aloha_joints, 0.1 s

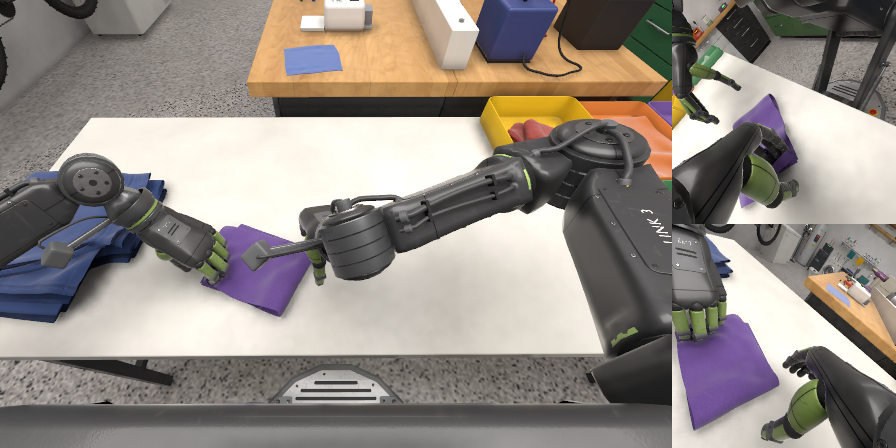R joints 83 18 -95 131 42 -90 102, 338 41 66, -2 11 -99, 97 25 0, 85, tips 15 -3 124, 21 97 125, 4 97 125, -12 97 122, -27 95 107. L joints 38 68 -44 118 100 -81 -66, 325 257 22, 3 12 -99, 28 95 12, 40, tips 15 -22 125, 21 -77 125, 5 -77 125, -13 -73 122, -27 -75 109. Torso joints 351. Base. Head 0 55. Camera 93 2 508, 57 0 -82, 0 -100 0
[0.661, 1.194, -0.776, 2.063, 1.746, -1.420, -1.146, 0.42, 0.015, -0.022, 0.125, 0.021, -0.077, 0.125, 0.005, -0.077, 0.125, -0.013, -0.073, 0.122, -0.027, -0.075, 0.109, 1.446, 0.310, -1.666, 2.292, 0.735, -1.567, 1.782, 0.88, 0.015, -0.003, 0.124, 0.021, 0.097, 0.125, 0.004, 0.097, 0.125, -0.012, 0.097, 0.122, -0.027, 0.095, 0.107, 0.351, 0.000, 0.000, 0.000, -0.001, 0.961]

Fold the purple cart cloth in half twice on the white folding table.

[0.651, 1.201, -0.773, 2.054, 1.758, -1.411, -1.165, 0.50, 0.015, -0.020, 0.125, 0.021, -0.083, 0.125, 0.005, -0.081, 0.125, -0.013, -0.075, 0.121, -0.027, -0.077, 0.109, 1.446, 0.311, -1.666, 2.292, 0.736, -1.567, 1.781, 0.88, 0.015, -0.003, 0.124, 0.021, 0.097, 0.125, 0.004, 0.097, 0.125, -0.012, 0.097, 0.122, -0.028, 0.097, 0.106, 0.351, 0.000, 0.000, 0.000, -0.002, 0.961]
